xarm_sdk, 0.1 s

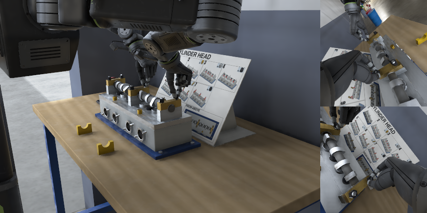R 428 -100 176, 1 0 -100, 93 37 1, 2, tips 13 29 104, 13 49 105, 6 38 53, -9 36 47, -18 35 42. L 429 101 175, 1 0 -100, -13 99 0, 2, tips 14 -29 104, 13 -49 105, 6 -38 53, -8 -36 47, -18 -35 42. Base. Camera -124 -907 442, 50 82 -30, 85 -53 -3
right.set_servo_cartesian([427.6, -99.7, 175.9, 179.6, 0.0, 112.0])
right.set_gripper_position(23)
right.move_thumb(12.7, 28.7, 103.8)
right.move_index(13.2, 49.2, 105.1)
right.move_middle(5.7, 37.8, 52.6)
right.move_ring(-8.9, 36.0, 46.8)
right.move_little(-18.5, 35.4, 42.4)
left.set_servo_cartesian([428.8, 100.9, 174.7, 179.9, 0.4, -172.5])
left.set_gripper_position(21)
left.move_thumb(14.2, -28.7, 103.9)
left.move_index(13.1, -49.1, 105.5)
left.move_middle(5.7, -37.6, 52.9)
left.move_ring(-8.2, -35.8, 47.1)
left.move_little(-18.5, -35.3, 42.5)
base.move(0.0, 0.0, 0.0)

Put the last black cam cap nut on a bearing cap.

right.set_servo_cartesian([426.8, -99.3, 176.1, 179.7, 0.0, 110.0])
right.set_gripper_position(0)
right.move_thumb(14.8, 40.6, 99.8)
right.move_index(15.3, 35.5, 100.0)
right.move_ring(-9.1, 36.3, 46.8)
right.move_little(-18.2, 35.4, 42.3)
left.set_servo_cartesian([428.2, 101.8, 176.1, 179.7, -0.1, -174.5])
left.set_gripper_position(0)
left.move_thumb(15.6, -41.0, 99.7)
left.move_index(16.2, -33.3, 99.5)
left.move_middle(5.6, -37.6, 52.9)
left.move_ring(-8.2, -36.0, 47.0)
left.move_little(-18.2, -35.3, 42.4)
base.move(0.0, 0.1, 0.0)
